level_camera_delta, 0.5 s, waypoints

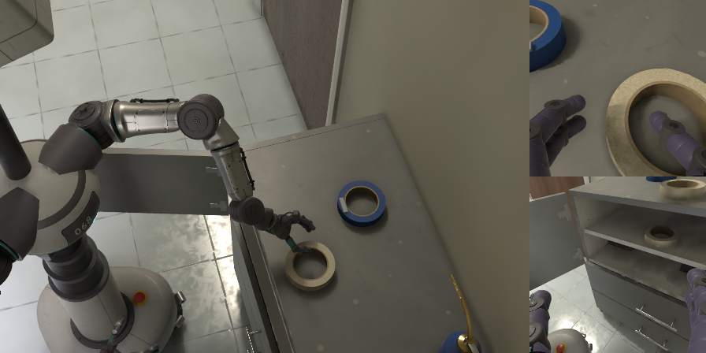R -259 1508 506, 59 32 74, 78 -2 -62, 83, tips 0 -50 96, 8 49 97, -8 49 97. L 105 1506 731, 80 59 -11, -13 0 -99, 41, tips 0 26 96, 8 -26 97, -8 -25 97. Camera 2358, 0 86 51, 100 0 0

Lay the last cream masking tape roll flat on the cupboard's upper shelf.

R500500500 L511535498499500496483t500491500i500509500m500509500
